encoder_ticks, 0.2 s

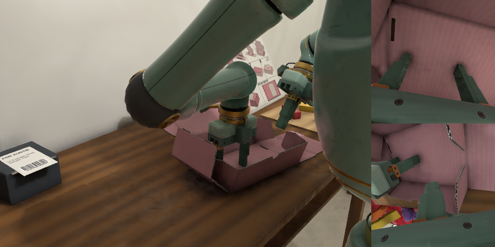R joints 9 -3 -19 108 80 -131 69, 346 -13 97, -8 54 -84, 13 -83 -55, 0. L joints 39 32 -72 103 75 -103 107, 350 131 15, 1 0 -100, 15 -99 0, 69. Torso joints 390. Base. Camera -317 619 463, 81 -44 -38, -48 -88 0
2156,2014,1828,3277,2957,561,2832,0,2495,2412,1224,3225,2897,871,3261,69,390,0,0,2048

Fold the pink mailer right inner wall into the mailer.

2121,2026,1838,3329,2998,541,2853,0,2487,2408,1222,3207,2881,890,3246,70,389,0,0,2048
